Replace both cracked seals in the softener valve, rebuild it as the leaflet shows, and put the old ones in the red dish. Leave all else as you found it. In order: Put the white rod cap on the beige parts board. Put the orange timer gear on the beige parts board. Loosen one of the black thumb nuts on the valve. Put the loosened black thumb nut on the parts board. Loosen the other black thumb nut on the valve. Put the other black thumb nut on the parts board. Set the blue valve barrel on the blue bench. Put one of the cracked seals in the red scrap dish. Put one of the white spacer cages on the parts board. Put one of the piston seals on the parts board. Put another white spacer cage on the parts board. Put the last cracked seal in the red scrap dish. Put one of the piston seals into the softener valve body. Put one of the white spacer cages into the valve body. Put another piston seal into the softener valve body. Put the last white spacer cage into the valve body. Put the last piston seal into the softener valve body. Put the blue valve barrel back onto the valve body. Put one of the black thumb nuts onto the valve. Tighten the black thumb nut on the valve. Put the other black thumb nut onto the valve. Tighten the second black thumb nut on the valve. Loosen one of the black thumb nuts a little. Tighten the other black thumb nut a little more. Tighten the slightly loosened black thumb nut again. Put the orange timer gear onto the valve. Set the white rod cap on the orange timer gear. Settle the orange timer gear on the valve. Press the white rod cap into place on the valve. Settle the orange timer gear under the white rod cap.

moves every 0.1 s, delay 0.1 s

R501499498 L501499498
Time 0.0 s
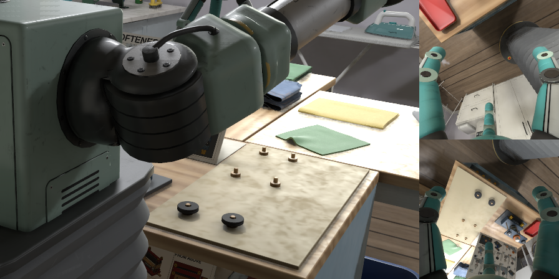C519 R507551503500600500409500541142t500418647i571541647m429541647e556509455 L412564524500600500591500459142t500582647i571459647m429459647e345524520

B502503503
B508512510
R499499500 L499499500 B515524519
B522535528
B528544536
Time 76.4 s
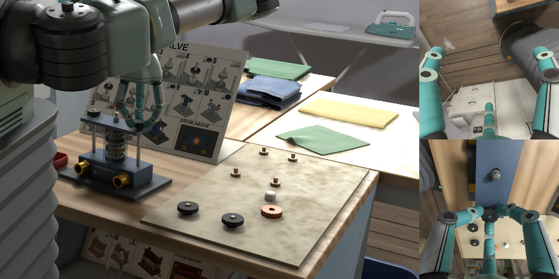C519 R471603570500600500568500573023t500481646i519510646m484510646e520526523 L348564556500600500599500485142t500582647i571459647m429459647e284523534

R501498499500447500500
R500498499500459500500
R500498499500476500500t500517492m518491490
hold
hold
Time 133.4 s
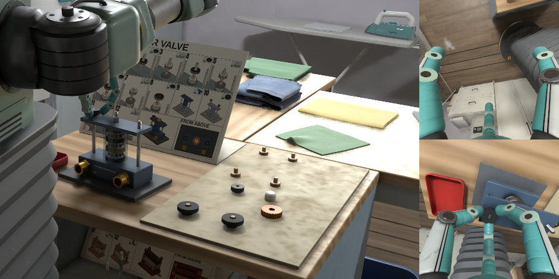C519 R443604587500600500584500446023t500481646i518510646m483509646e495529540 L348564556500600500599500485142t500582647i571459647m429459647e284524534

R503496499500435500500
R502497499500435500500
R502497499500435500500
R502497499500436500500
R502496500500436500500
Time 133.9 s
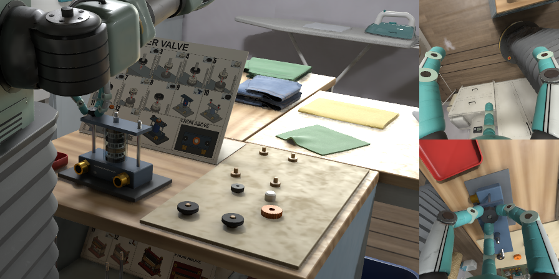C519 R443603587501600499591500542023t500481646i518509646m484509646e493526540 L348564556500600500599500485142t500582647i571459647m429459647e285524534

R502496499500436500500
R502496499500436500500
R502496499500435501500
R501496499500441501500
R501496499500452500500
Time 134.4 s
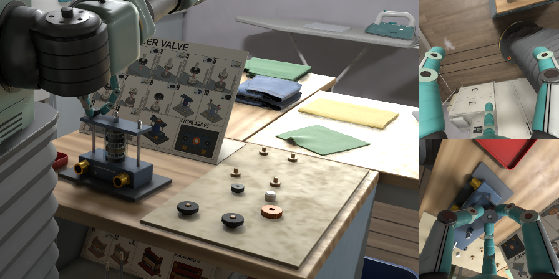C519 R443603587500600499514500599023t500481646i519509647m484509646e493525540 L348564556500600500599500485142t500582647i571459647m429459647e284524534

R501496499501468500500i477490487m523491487
R501496499501483500500
hold
hold
hold
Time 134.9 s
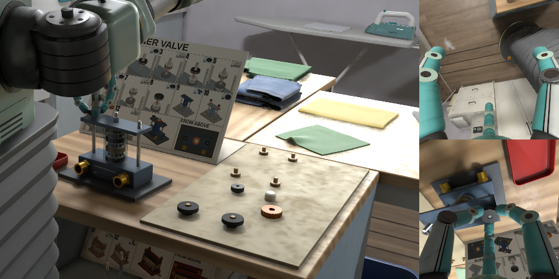C519 R444603587500600500476500597023t500481646i519510647m484509646e493524540 L348564556500600500599500485142t500582647i571459647m429459647e284524534

hold
R501499498
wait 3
Rt500509496i485493493m515494493
Rt500502499i497499499m503499499
Rt500499500i501500500m499501500
Rt500498500i502501500m498501500
Rt500497500i502501500m497502500
Rt500496500i503502500
Rt500497500
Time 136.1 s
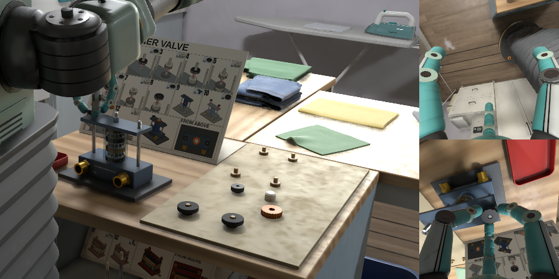C519 R444603587500600500476500597031t500477646i522512647m480512647e493524540 L348564556500600500599500485142t500582647i571459647m429459647e284524534

Rt500498500i501501500m498501500
Rt500499500m498501500
hold
R500498499500505500500t500499500
R500497499500517500500m499500500
R501497499500533500500
R501498499500548500500
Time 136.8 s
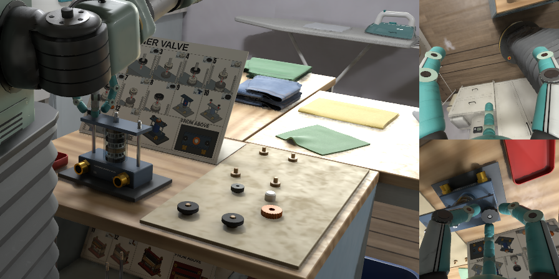C519 R443603587500600500488500599036t500475646i523513647m478513647e493524540 L348564556500600500599500485142t500582647i571459647m429459647e284524534

R501498499500558500500
R501499498500563500500
R501499498500564500500
R501499498501565500500
R501499498501565500500
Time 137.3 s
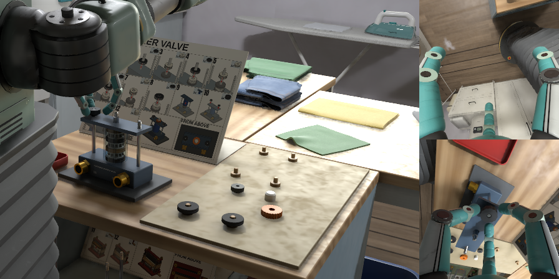C519 R443603587500600500571500570036t500474646i523513647m478513647e493526540 L348564556500600500599500485142t500582647i571459647m429459647e284524534

R501499498500565500500
R501499498500564500500
R500498499500564500500
R500498499501564500500
R500499498501565500500
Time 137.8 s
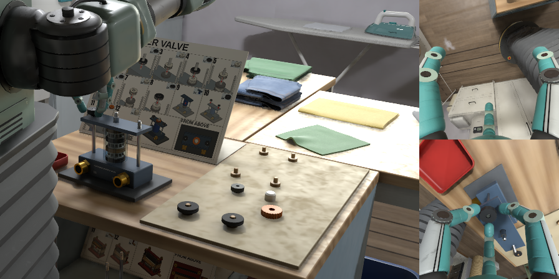C519 R443603587500600500597500478036t500474646i523513647m478513647e494528540 L348564556500600500599500485142t500582647i571459647m429459647e284524534

R501499498501565500500
R501499498500564500500
R501499499500564500500
R501499499500564500500
R501500498500565500500
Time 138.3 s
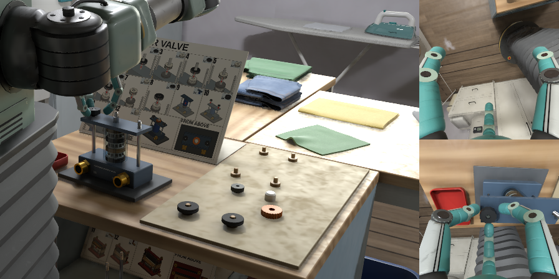C519 R443603587500600500533500406036t500474646i523513647m478513647e495531541 L348564556500600500599500485142t500582647i571459647m429459647e284524534

R501500498500565500500
R501499498501565500500
R501499498501564500500
R501499498500564500500
R501499498500564500500
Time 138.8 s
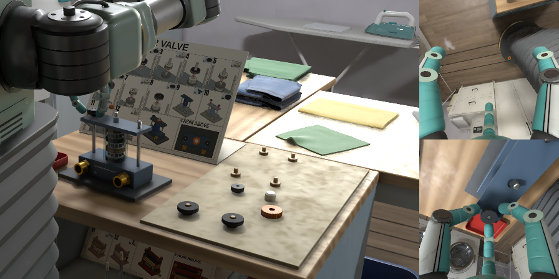C519 R443603587500600500438500421036t500474646i523513647m478513647e496535541 L348564556500600500599500485142t500582647i571459647m429459647e284524534

R501499499500565500500
R500499499500565500500
R500499499500565500500
R500499499501564500500
R501500498500564500500
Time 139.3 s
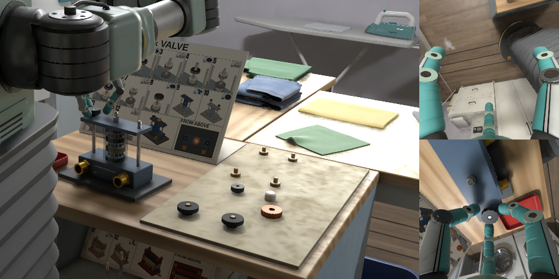C519 R443603587500600500401500511036t500474646i523513647m478513647e497539541 L348564556500600500599500485142t500582647i571459647m429459647e284524534

R501499498500564500500
R501499499500560500500
R500499499501550500500e499516502
R500499499501536500500e498517501 Le502501502
R501499498500520500500
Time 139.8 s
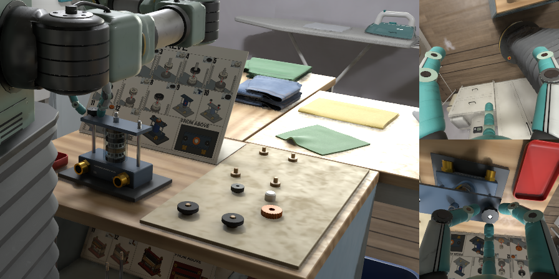C519 R443603587500600500447500585036t500474646i523513647m478513647e497545541 L348564556500600500599500485142t500582647i571459647m429459647e284524534

hold
hold
hold
Rt500504501i494497500m505497500
hold
Rt500505500i494497499m505497500
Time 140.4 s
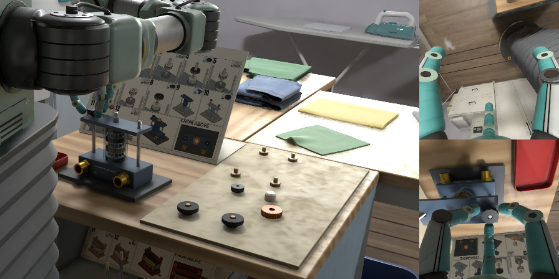C519 R444603587500600500457500590031t500476647i521512647m480512647e497546541 L348564556500600500599500485142t500582647i571459647m429459647e284524534

Rt500506499i499499499m505497499
Rt500506499m501500499
Rt500506497i491495496m508496496
Rt500510495i483490492m515492493
Rt500512494i481489490m516490491
R500498499500495500500i482490491
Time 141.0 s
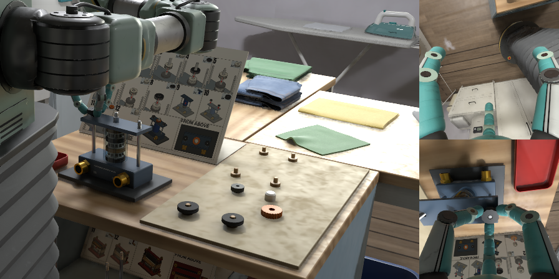C519 R443603587500600500457501590024t500481646i518510647m483510646e497547541 L348564556500600500599500485142t500582647i571459647m429459647e284524534

R501498499500483500500m515491492
R501497499500467500500
R501497499500452500500m516492492
R501497499500442500500
R501497499500437501500i485488491m517494492
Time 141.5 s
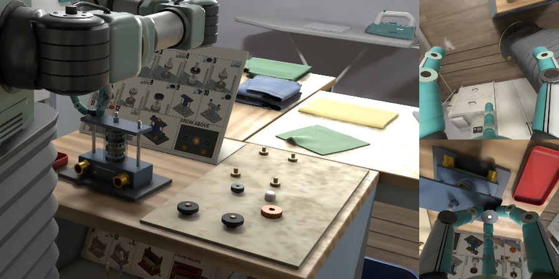C519 R443603587501600500417501556024t500481646i517512647m482508646e497543541 L348564556500600500599500485142t500582647i571459647m429459647e284524534

R501497498500436501500t500513494i484487491m518493491
R501497498500435501500t500514493i482486489m520492490
R501497498500435500500t500516492i480485487m522491488
R501497498500435500500t500514493i482486489m520492489
R501497497500436500500t500515493i480485488m522491488
